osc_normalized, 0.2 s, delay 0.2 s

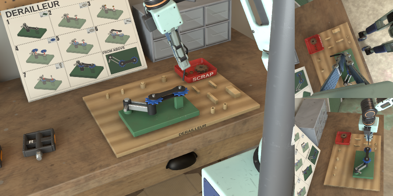R 438 25 1052, -3 -30 -95, -99 10 0, 3. Base. Camera -425 452 1555, 79 -29 -53, -40 -91 -9

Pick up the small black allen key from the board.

[0.003, 0.023, 0.006, -0.045, 0.012, -0.009, 1.00, 0.000, 0.000, 0.000]
